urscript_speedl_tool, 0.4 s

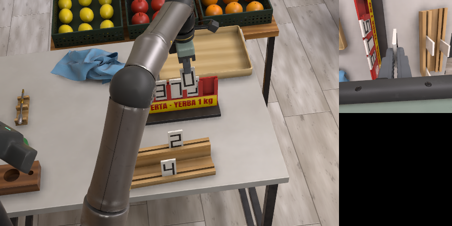R -9 1080 1167, 6 100 0, 13 0 -99, 5. Camera 1356, -4 74 68, 100 6 0

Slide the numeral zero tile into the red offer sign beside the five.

speedl(in_tool([0.140, -0.168, 0.053, 0.00, 0.04, 0.02]), a=5)
rq_move(255)
